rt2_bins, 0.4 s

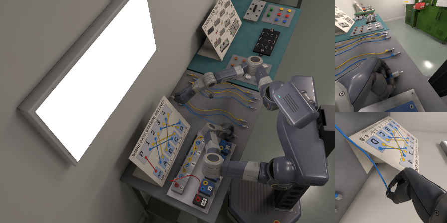R 623 -287 162, 76 -30 -57, 37 93 2, 0, tips 15 35 124, 16 56 125, 7 44 66, -10 42 59, -21 40 54. L 277 -146 -4, -45 14 -88, 30 95 0, 0, tips 18 -36 105, 19 -55 107, 6 -43 67, -10 -40 60, -21 -39 54. Base. Camera 369 759 1633, 16 -53 -83, -98 -14 -11

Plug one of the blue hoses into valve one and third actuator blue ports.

0 113 149 135 137 138 123 255 128 128 128 128 128 128 128 128 128 128 128 128 128 128 128 129 129 141 127 127 128 254 127 132 131 127 124 132 128 128 126 128 127 126 128 127 126 128 128 128
